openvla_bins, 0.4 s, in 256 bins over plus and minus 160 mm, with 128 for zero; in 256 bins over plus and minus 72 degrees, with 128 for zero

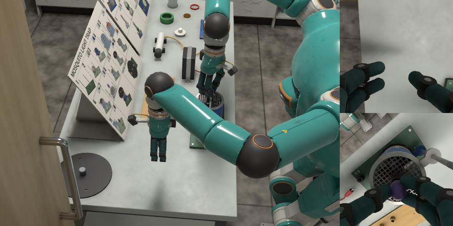R 127 -70 1459, -1 72 70, -64 53 -56, 9, tips 0 -14 145, 12 12 146, -12 12 146. L -27 103 1314, -1 72 70, 9 -69 71, 29, tips 0 24 146, 12 -22 147, -12 -22 146. Base. Camera 1140, 1 -72 -69

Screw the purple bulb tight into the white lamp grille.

129 128 127 127 167 166 0 128 128 128 128 128 128 128 128 128 128 128 128 128 128 128 58 128 128 128 128 128 128 128 128 128 128 128 128
